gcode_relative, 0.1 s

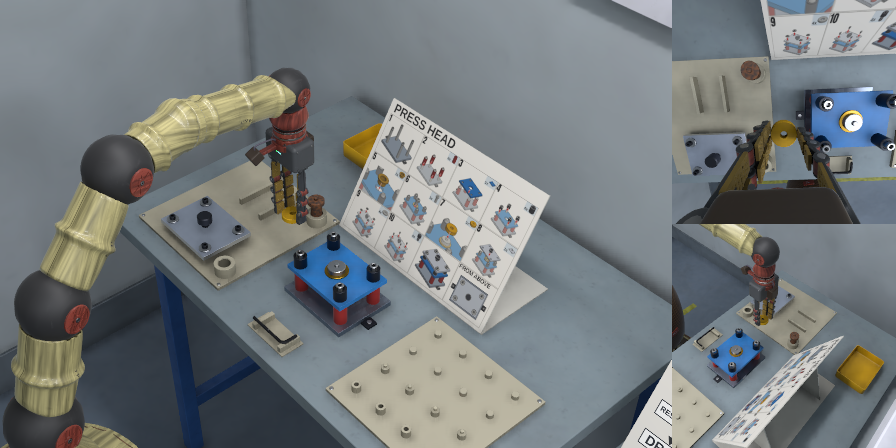R 682 18 138, 0 1 -100, -21 -98 -1, 41. Base. Camera -514 -1051 1470, 59 47 -65, 62 -79 -1

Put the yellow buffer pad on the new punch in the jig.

G91 G1 X-5.2 Y-22.3 Z0.7 A0.0 B0.0 C0.0 S36.6
